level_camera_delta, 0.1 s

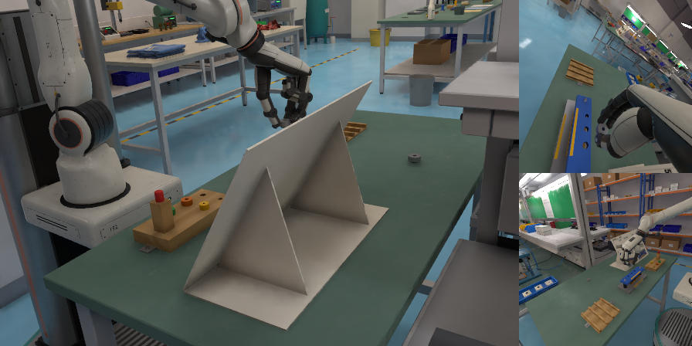R 36 320 1131, 3 100 0, 85 -2 52, 19, tips 22 45 176, 34 85 178, 8 87 177, -14 60 80, -31 60 72. Base. Camera 465, -3 37 93, 100 7 0

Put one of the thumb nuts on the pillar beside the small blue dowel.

R460500472500483503485t502513496i499492497m500495498r500500500l501500500 B500500500
